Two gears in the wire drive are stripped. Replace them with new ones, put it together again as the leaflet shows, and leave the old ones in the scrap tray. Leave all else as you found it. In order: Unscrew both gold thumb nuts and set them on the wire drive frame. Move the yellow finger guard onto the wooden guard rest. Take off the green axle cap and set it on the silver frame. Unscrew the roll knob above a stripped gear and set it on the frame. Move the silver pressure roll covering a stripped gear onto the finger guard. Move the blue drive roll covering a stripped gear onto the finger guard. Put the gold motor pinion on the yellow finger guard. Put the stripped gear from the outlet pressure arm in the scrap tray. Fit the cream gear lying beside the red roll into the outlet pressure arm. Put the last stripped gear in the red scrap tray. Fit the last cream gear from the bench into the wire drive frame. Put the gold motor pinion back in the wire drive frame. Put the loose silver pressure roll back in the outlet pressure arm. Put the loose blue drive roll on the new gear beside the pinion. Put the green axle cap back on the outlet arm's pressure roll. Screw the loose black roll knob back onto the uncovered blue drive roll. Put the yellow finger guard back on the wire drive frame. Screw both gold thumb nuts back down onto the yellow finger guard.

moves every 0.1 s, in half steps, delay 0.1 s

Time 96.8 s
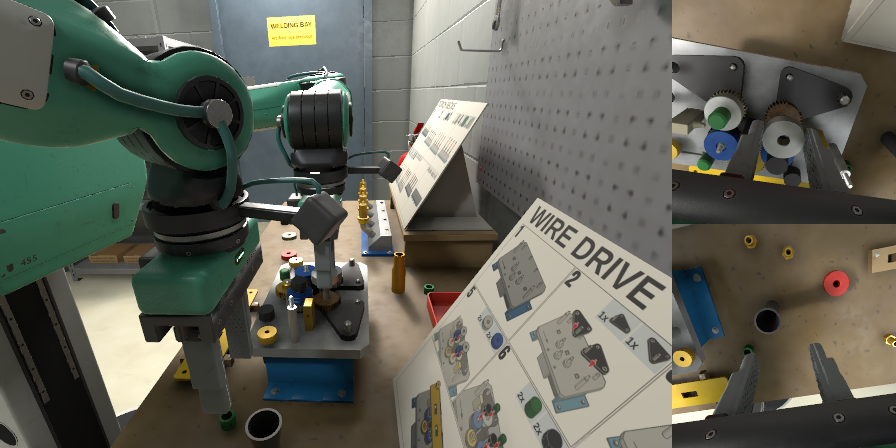C521 R473559307499600501493501400048e408472248 L493562360500600500493500400038e492503452

L428482492
L404498489e500490478
L397514490e501498471
L399536491e503512468
L410552492e503524463
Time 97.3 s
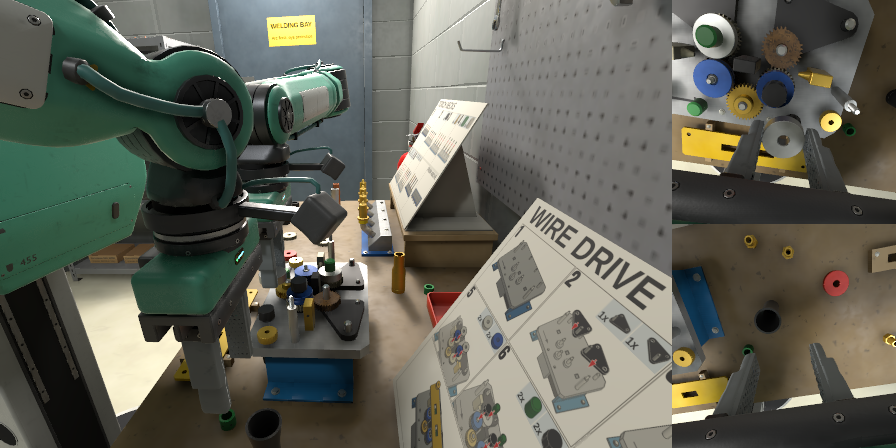C521 R472559307499600501493501400048e408472248 L472562357500600500492500400038e492500447

L416566493
L420572493
L427572494
L435570496
L452560498
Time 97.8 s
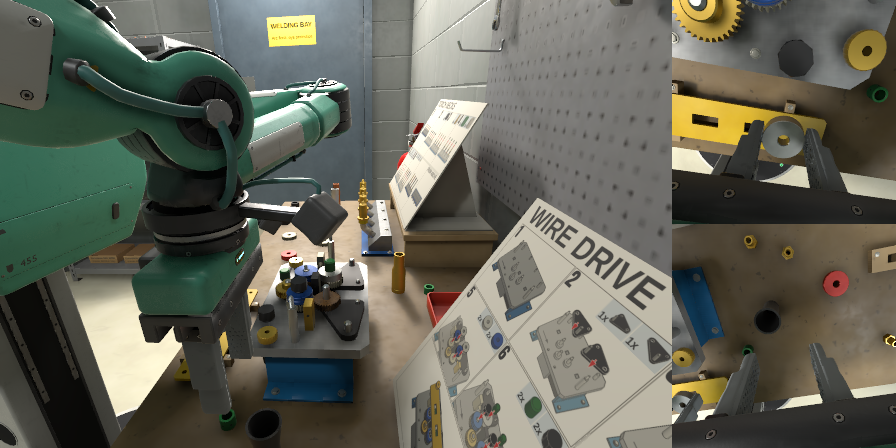C521 R473559307499600501493501400048e408472248 L452580355500600500493500400038e493508436

L473546500498500499500
L488530501
L496518503
L499508502
L499502502500500500511
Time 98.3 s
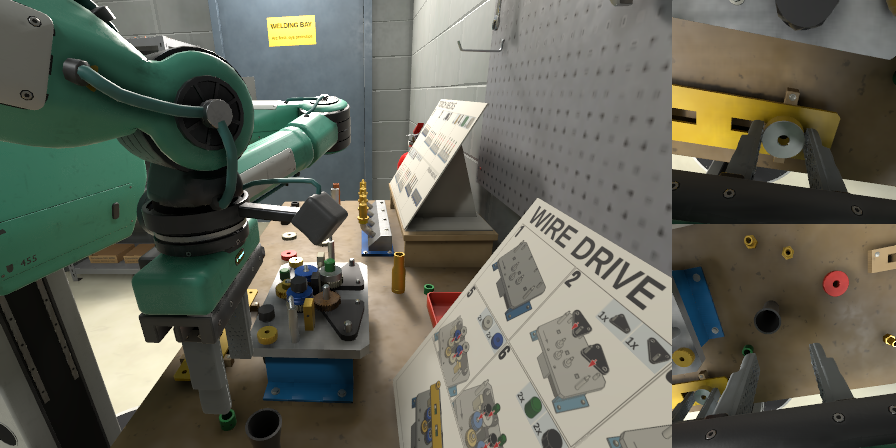C521 R473559307499600501493501400048e408472248 L446590354500600500493500400038e492516432

hold
hold
hold
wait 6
L499482502
L503466504
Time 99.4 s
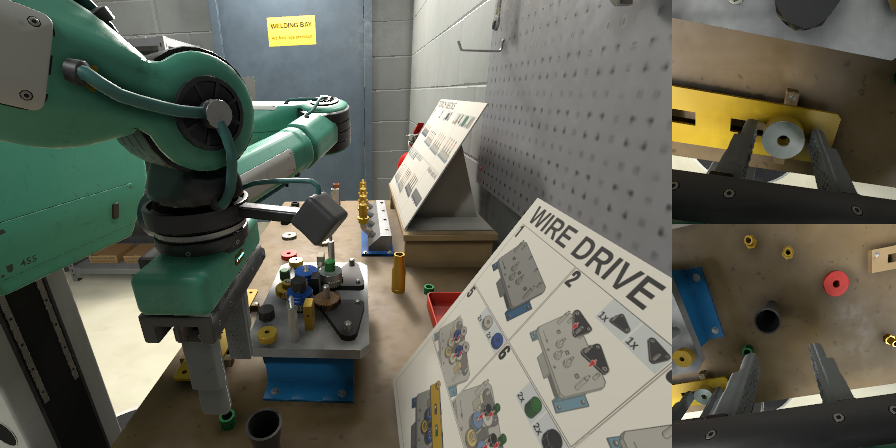C521 R473559307499600501493501400048e408472248 L446590354500600500493500400049e492516432

L519450515
L540440527
L558434539
L570436547
L578438549
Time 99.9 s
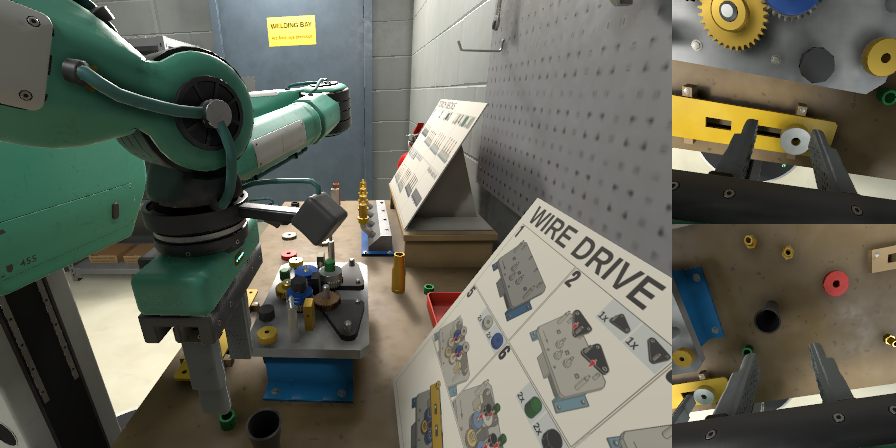C521 R473559307499600501493501400048e408472248 L456576360500600499492499400049e493508441

L580442550
L580450550e490474580
L580458550e487478572
L571472546
L558486537
